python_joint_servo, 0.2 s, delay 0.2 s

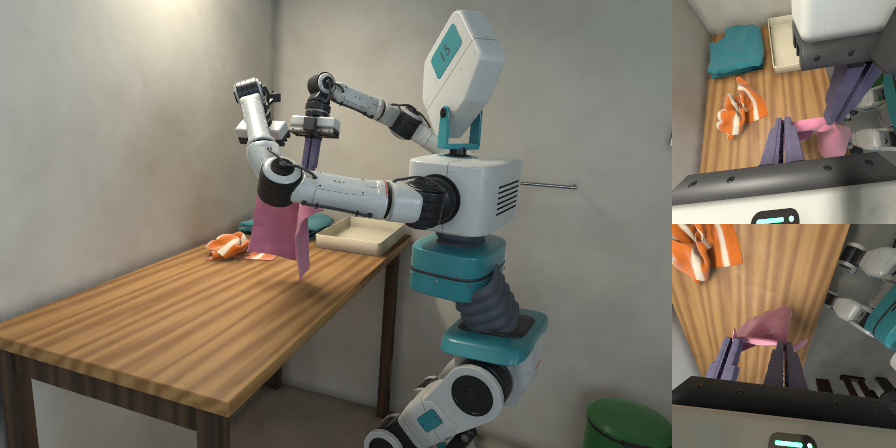R joints 121 -10 -87 50 -54 93 145, 427 157 1093, -6 28 -96, -98 -21 0, 4. L joints 98 45 -59 79 -68 100 -32, 512 182 1096, 11 -54 -83, -98 -21 1, 4. Torso joints 263. Base. Camera -400 1242 1290, 54 -81 -23, -82 -56 4
right.servo_j([2.114, -0.180, -1.510, 0.877, -0.949, 1.632, 2.529])
right.gripper.move(0.004)
left.servo_j([1.717, 0.781, -1.038, 1.387, -1.193, 1.745, -0.566])
left.gripper.move(0.004)
torso.move(0.263)
base.move(0.000, 0.000, 0.000)

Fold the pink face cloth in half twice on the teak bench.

right.servo_j([2.111, -0.177, -1.512, 0.884, -0.950, 1.627, 2.530])
right.gripper.move(0.005)
left.servo_j([1.712, 0.784, -1.038, 1.392, -1.194, 1.741, -0.566])
left.gripper.move(0.001)
